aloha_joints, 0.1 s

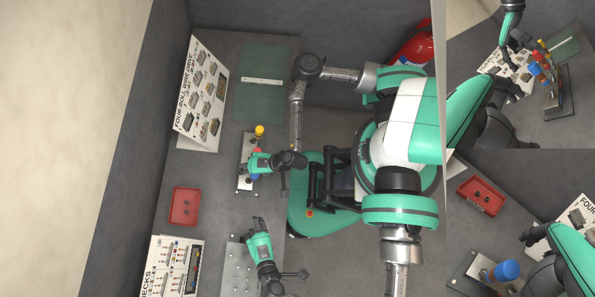R joints 96 10 -86 101 54 -95 89, 456 99 212, 2 -2 -100, 100 0 2, 92, tips 15 -6 124, 24 101 125, 6 100 126, -10 40 66, -21 39 60. L joints -49 85 51 106 145 -61 -76, 419 305 209, 15 -38 -91, -31 86 -41, 71, tips 15 -4 125, 24 -90 126, 6 -90 126, -10 -40 66, -22 -39 60. Torso joints 279. Base. Camera 493 336 1281, 8 -28 -96, -99 -13 -5
[-0.864, 1.489, 0.896, 1.848, 2.523, -1.057, -1.325, 0.74, 0.015, -0.004, 0.125, 0.024, -0.090, 0.126, 0.006, -0.090, 0.126, -0.010, -0.040, 0.066, -0.022, -0.039, 0.060, 1.678, 0.166, -1.502, 1.766, 0.938, -1.658, 1.546, 0.96, 0.015, -0.006, 0.124, 0.024, 0.101, 0.125, 0.006, 0.100, 0.126, -0.010, 0.040, 0.066, -0.021, 0.039, 0.060, 0.279, 0.000, 0.000, 0.000]

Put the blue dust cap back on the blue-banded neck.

[-0.863, 1.489, 0.896, 1.849, 2.522, -1.057, -1.324, 1.00, 0.015, 0.012, 0.124, 0.024, -0.105, 0.125, 0.006, -0.106, 0.126, -0.010, -0.040, 0.066, -0.021, -0.039, 0.060, 1.714, 0.193, -1.444, 1.785, 0.986, -1.702, 1.510, 1.00, 0.015, -0.013, 0.123, 0.024, 0.106, 0.124, 0.006, 0.106, 0.126, -0.010, 0.040, 0.066, -0.021, 0.039, 0.060, 0.279, 0.000, 0.000, 0.000]
